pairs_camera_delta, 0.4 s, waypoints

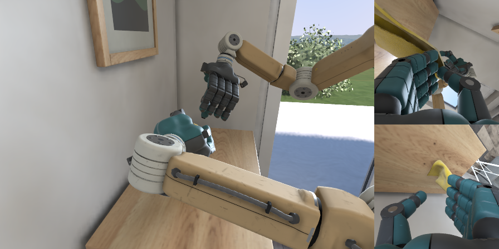R 82 -50 772, -29 94 -16, 34 -5 -94, 46, tips 0 -37 181, 43 34 184, 14 34 184, -14 34 184, -43 34 184. L 7 24 592, 21 -13 97, -37 -93 -4, 0, tips 0 15 181, 43 -7 184, 14 -7 184, -14 -7 184, -43 -7 184. Camera 1423, 0 -93 -38

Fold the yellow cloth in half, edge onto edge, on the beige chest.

R: position x=+11 y=+22 z=-1 rotation rx=-19.7 ry=+29.8 rz=-9.2 grip=+2 thumb thumb_x=+0 thumb_y=-1 thumb_z=+0 index index_x=+0 index_y=+1 index_z=+0 middle middle_x=+0 middle_y=+1 middle_z=+0 ring ring_x=+0 ring_y=+1 ring_z=+0 little little_x=+0 little_y=+1 little_z=+0 | L: position x=+4 y=-17 z=-34 rotation rx=+1.4 ry=-0.4 rz=+25.7 thumb thumb_x=+0 thumb_y=-11 thumb_z=-4 index index_x=+0 index_y=+5 index_z=-2 middle middle_x=+0 middle_y=+5 middle_z=-2 ring ring_x=+0 ring_y=+5 ring_z=-2 little little_x=+0 little_y=+5 little_z=-2
